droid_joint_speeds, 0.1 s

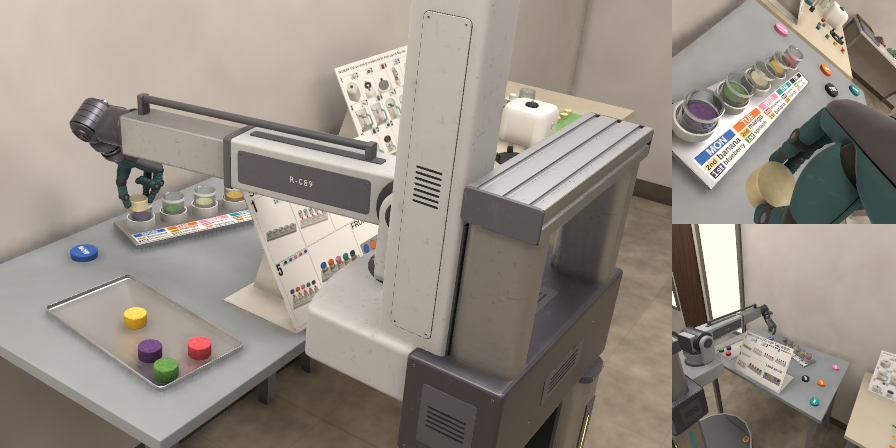R joints -8 88 220 -35 -100 105, 737 -9 142, -1 0 -100, -17 -99 0, 34, tips 15 15 122, 24 63 123, 7 63 122, -8 29 64, -17 31 56. Torso joints 711. Base. Camera -549 1120 914, 51 -74 -44, -80 -59 6

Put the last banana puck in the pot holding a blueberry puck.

[0.23, -0.01, 0.137, -0.03, 0.14, -0.18, 0.80, 0.000, 0.000, 0.000, 0.000, 0.000, 0.000, 0.000, 0.000, 0.000, 0.000, 0.000, 0.000, 0.000, 0.000, 0.000, 0.000, 0.000, 0.000, 0.00]
